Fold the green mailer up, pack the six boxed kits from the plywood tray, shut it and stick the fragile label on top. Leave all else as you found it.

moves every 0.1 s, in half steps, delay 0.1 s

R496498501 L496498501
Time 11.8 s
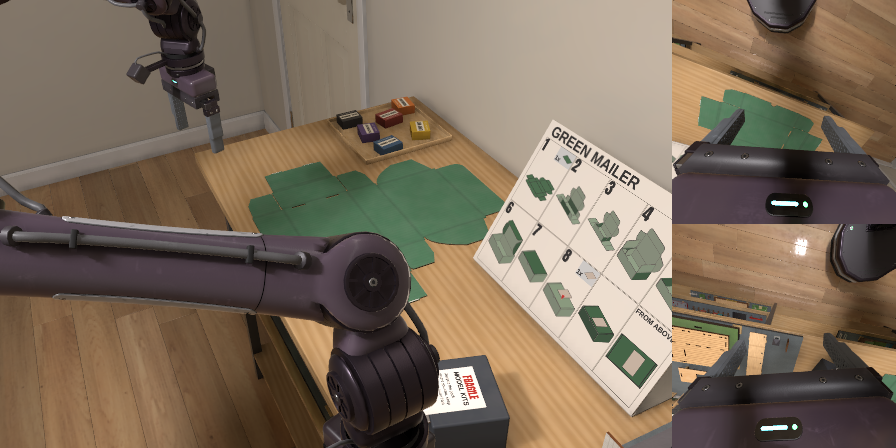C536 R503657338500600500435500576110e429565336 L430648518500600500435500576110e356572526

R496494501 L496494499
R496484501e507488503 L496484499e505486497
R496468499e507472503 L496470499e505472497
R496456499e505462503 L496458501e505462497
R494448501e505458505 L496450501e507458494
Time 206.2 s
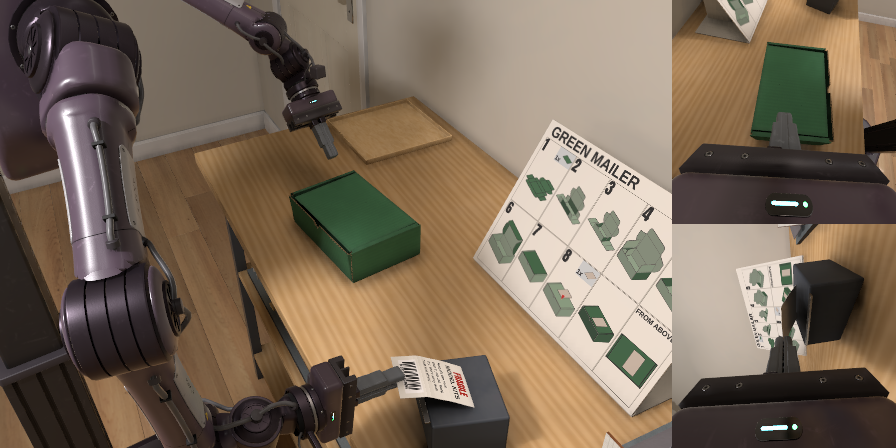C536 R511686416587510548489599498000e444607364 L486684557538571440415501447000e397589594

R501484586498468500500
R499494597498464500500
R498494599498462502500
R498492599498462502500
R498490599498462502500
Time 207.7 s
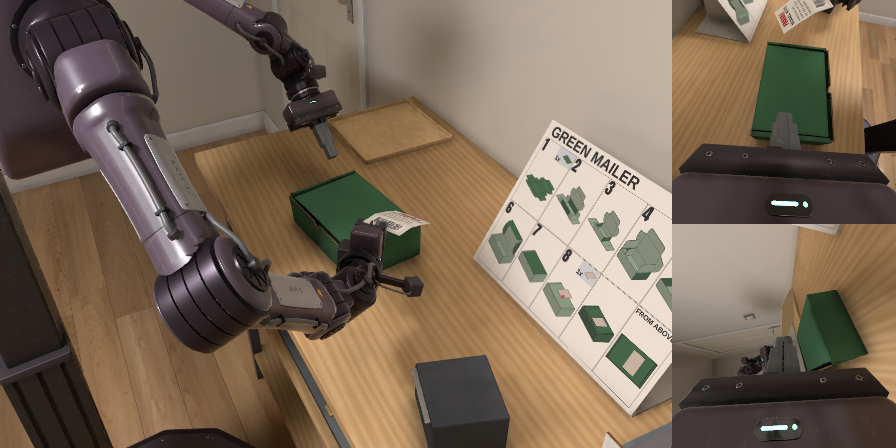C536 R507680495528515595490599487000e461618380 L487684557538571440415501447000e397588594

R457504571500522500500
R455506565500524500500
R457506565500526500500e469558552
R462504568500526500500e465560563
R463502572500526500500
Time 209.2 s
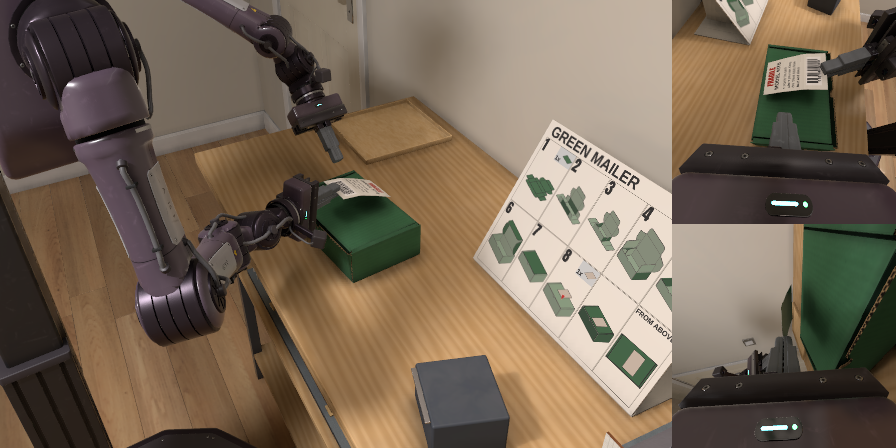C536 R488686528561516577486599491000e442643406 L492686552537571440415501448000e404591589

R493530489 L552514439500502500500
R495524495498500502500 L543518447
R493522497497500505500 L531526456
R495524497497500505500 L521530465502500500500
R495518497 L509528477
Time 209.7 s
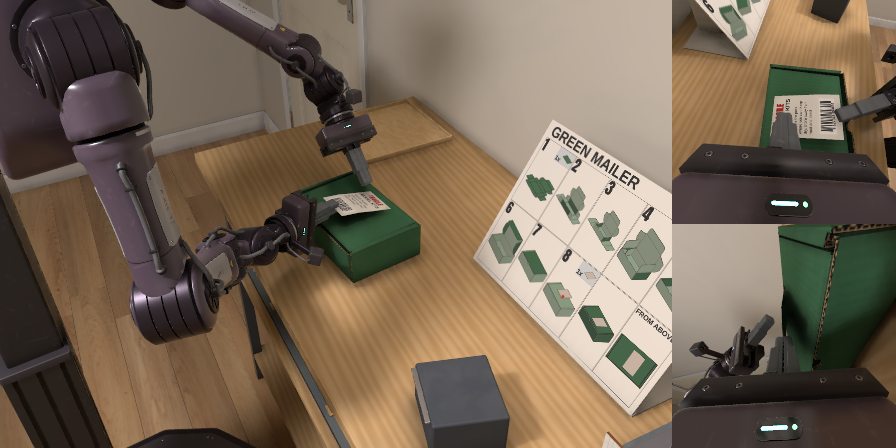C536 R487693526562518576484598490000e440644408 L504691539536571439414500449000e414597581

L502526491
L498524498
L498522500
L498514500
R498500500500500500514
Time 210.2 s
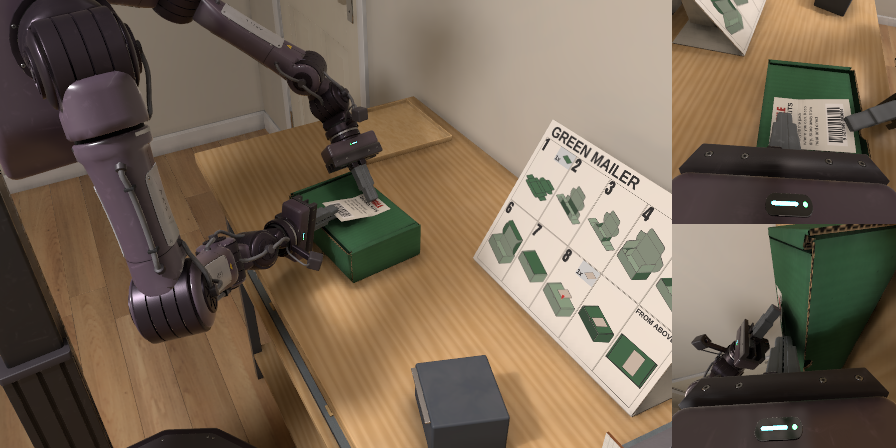C536 R487696526562519576483598490000e440644408 L506698536536571439414501449000e418601575

R496498501500500500510
R496494501
hold
hold
R490496492
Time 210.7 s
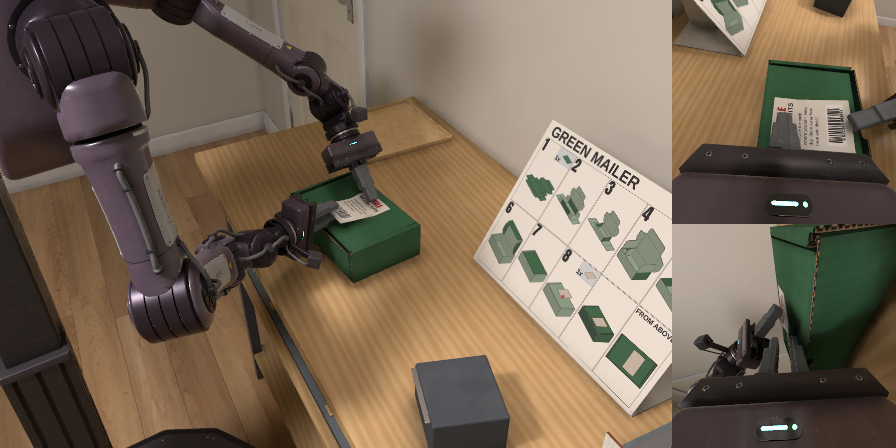C536 R486695526562519576483598490010e440645409 L506698536537570439414501449000e418602575

R484494483
R483492471 L493502497
R489484461 L486486493
R508478447 L467482483
R532470431 L451484472
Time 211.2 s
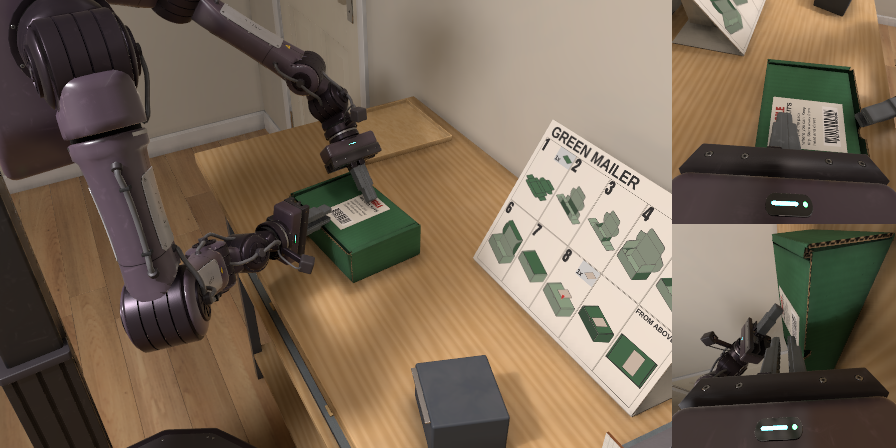C536 R484693519562519576482598489010e440641399 L504697535536571439414500449000e415600579

R542468423 L455498475
R544468422 L480510486
R546468422 L495518495
R548466423e536442443 L500518500
R546466422
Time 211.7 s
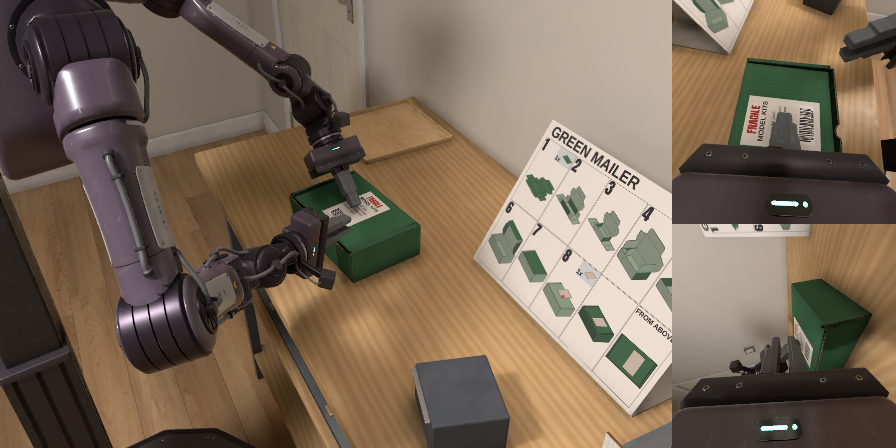C536 R494685500562519576483598489010e446631384 L497698531536571440414501449000e412600581

R544466422 L496510501
R531476446
R514490478 L496508501
L492498500
L487482497
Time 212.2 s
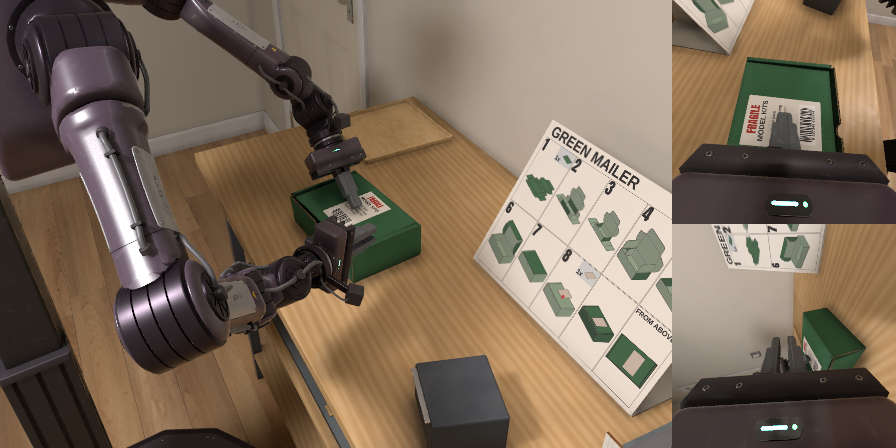C536 R504678484562519576483598490010e452617373 L498698531537571439414501449000e412601581

L470478484
L451488472
L455504475
L477514489
L493518497
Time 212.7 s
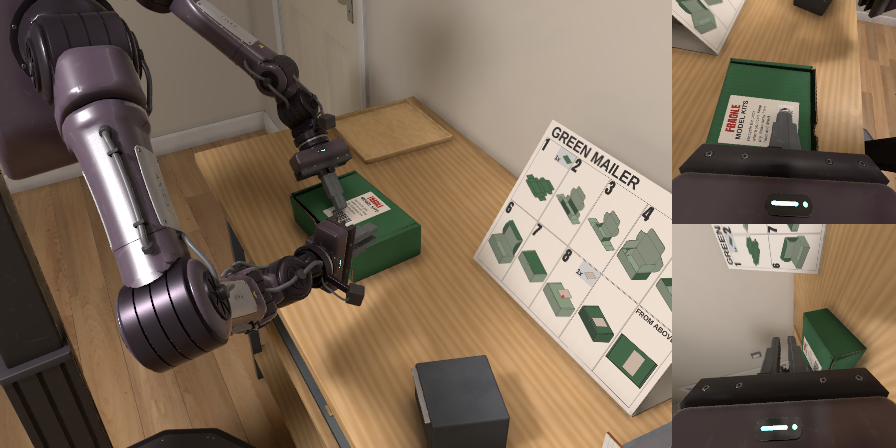C536 R504678484562519576483598490010e452617373 L489697526536571440414501449000e406600585

L498520500
L498514498
hold
hold
hold
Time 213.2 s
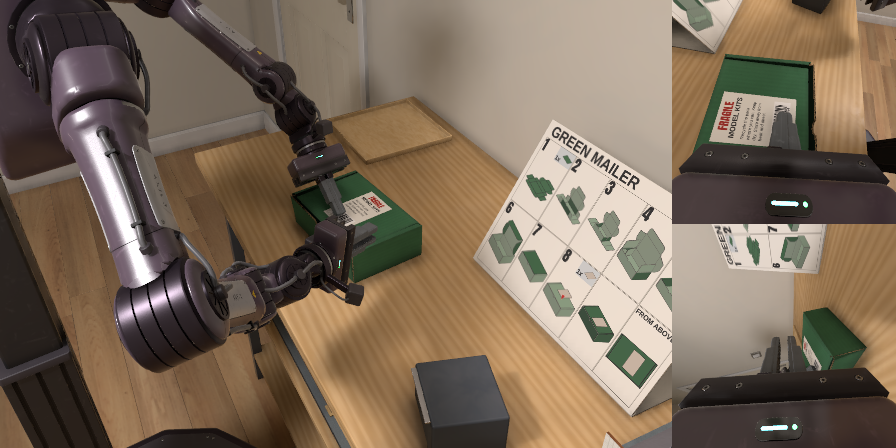C536 R504678484562519576483598490010e452618374 L490699526537570439414501449000e407601584

hold
hold
R498498500
R500498500
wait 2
R500500500500500500540 L491494506
R500500500500500500540 L489474513500500502540
R496498501500500500540 L486450520500500500540
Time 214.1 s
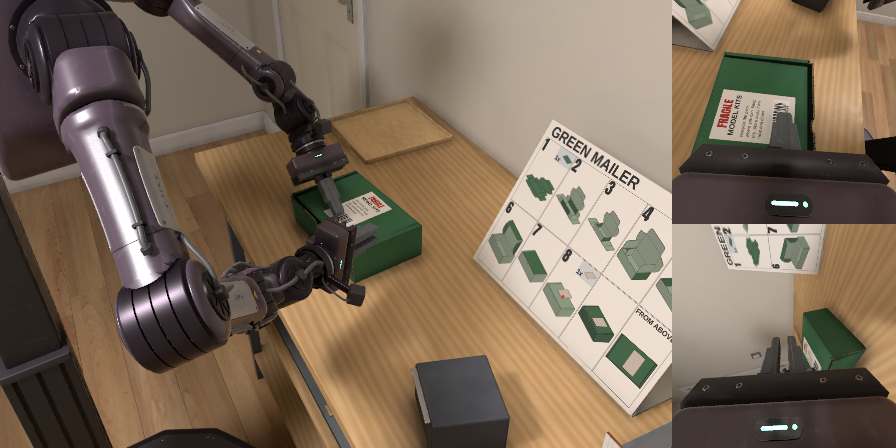C536 R505679484562519576482598490017e452618374 L489696527536571439414501449000e405599586

R494496499500500500540 L478442530500500500540
R494498499500500500540 L465444545500500500540
R496498499500500500534 L453450556500500500540
L451454564500502500540
L451456566500502500540
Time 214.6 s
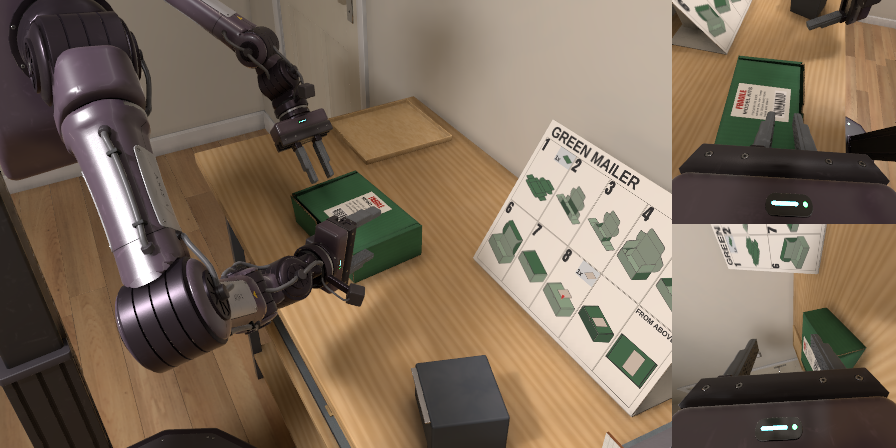C536 R504678484562519576482598490079e452617373 L479682540536571440414501449039e392588595

L453458566498500500540
L456460561498500500526
L473474537
L490490510
hold
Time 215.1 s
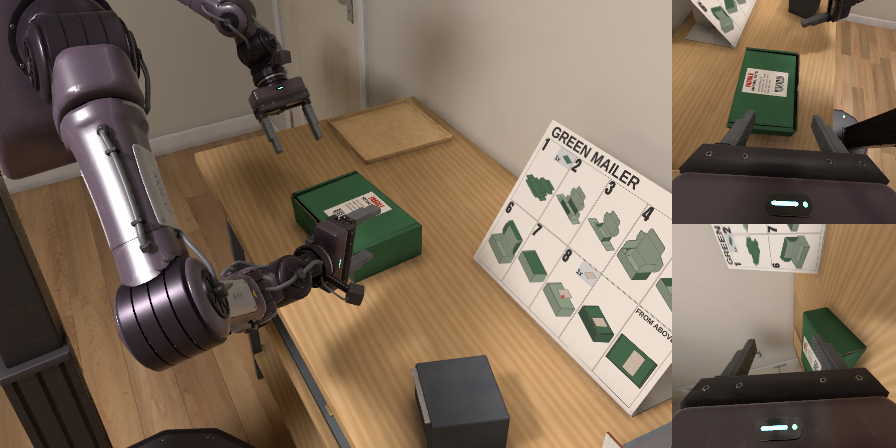C536 R504678484562519576482598490079e453617373 L470674553537571439414501449080e380582599

hold
L500500498
hold
L498500498
hold
L500498498
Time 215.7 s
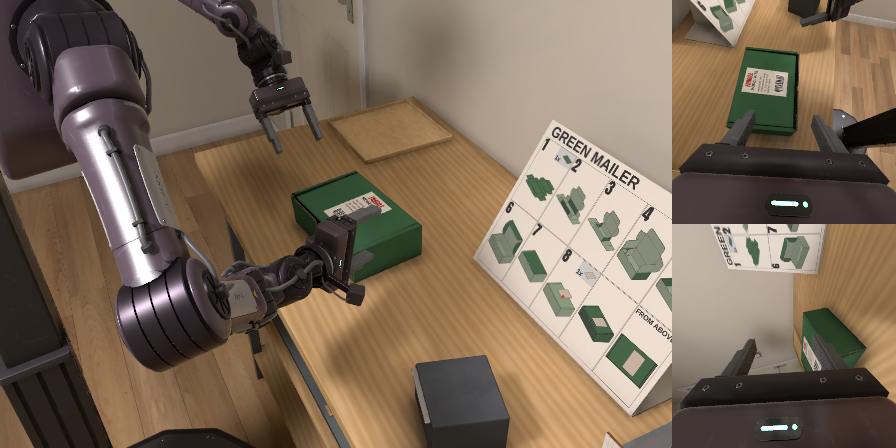C536 R504678484562519576482598490079e452617373 L471674553536571439414500449080e381582599

hold
hold
hold
hold
hold
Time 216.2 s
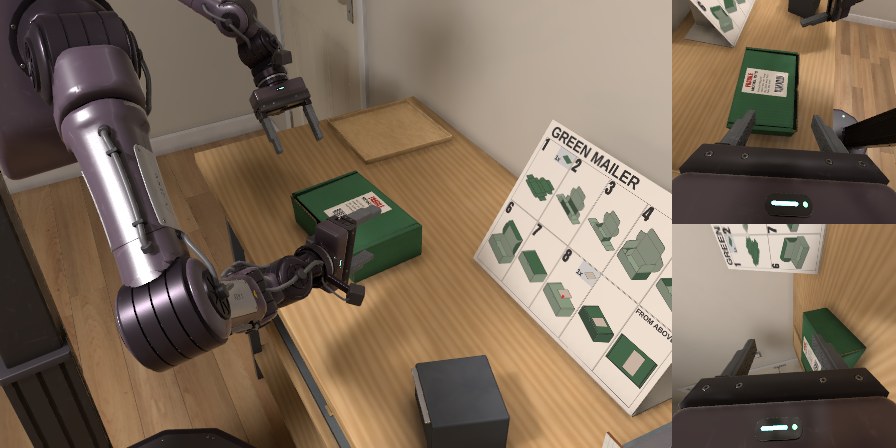C536 R504678484562519576482598490079e452617373 L471674553536571439414500449080e381582599

hold
hold
hold
hold
hold
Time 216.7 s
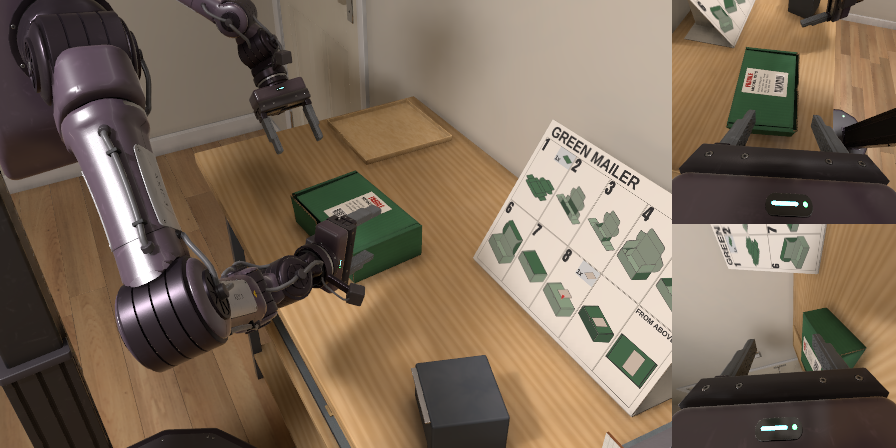C536 R504678484562519576482598490079e452617373 L471674553536571439414500449080e381582599

done
